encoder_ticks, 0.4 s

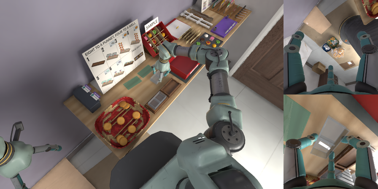R joints 92 55 -114 73 -105 81 -20, 532 -457 29, 0 0 -100, -97 -23 0, 62, tips 0 -45 146, 29 21 145, -30 20 145. L joints 120 62 -96 120 -111 125 -74, 378 303 294, 0 0 -100, 0 -100 0, 142, tips 0 82 147, 71 -41 147, -71 -41 147. Torso joints 304. Base. Camera 109 100 873, 38 -37 -85, -63 -77 5
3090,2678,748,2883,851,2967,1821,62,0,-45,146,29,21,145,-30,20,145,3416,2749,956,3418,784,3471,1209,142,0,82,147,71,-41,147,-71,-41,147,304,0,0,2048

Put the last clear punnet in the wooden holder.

3091,2678,748,2883,850,2967,1821,67,0,-41,146,36,18,147,-37,19,147,3416,2749,956,3418,784,3471,1209,142,0,82,147,71,-41,147,-71,-41,147,304,0,0,2048
